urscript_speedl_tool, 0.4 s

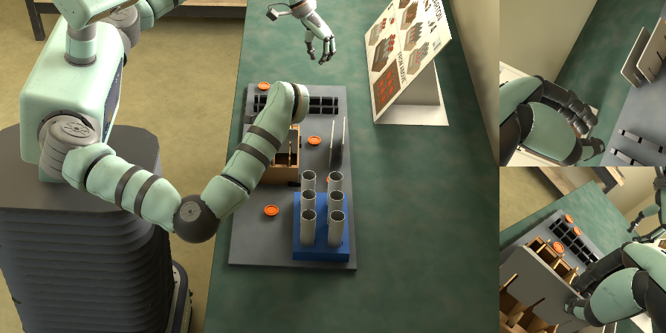R 58 988 1172, 0 100 9, 10 -9 99, 0, tips 13 33 104, 20 44 106, 5 45 105. L 155 972 1436, 0 100 0, -85 0 53, 13, tips 12 -26 105, 20 -51 105, 6 -52 106. Base. Camera 1146, -1 68 73, 100 2 0

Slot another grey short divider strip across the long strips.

speedl(in_tool([0.004, -0.003, 0.015, -0.06, -0.09, 0.08]), a=5) # right
rq_move(255) # right
set_thumb([0.000, 0.000, 0.000]) # right
set_index([0.000, 0.000, 0.000]) # right
set_middle([0.000, 0.000, 0.000]) # right
speedl(in_tool([0.000, 0.000, 0.000, 0.00, 0.00, 0.00]), a=5) # left
rq_move(213) # left
set_thumb([0.000, 0.000, 0.000]) # left
set_index([0.000, 0.000, 0.000]) # left
set_middle([0.000, 0.000, 0.000]) # left
set_base([0.000, 0.000, 0.000])
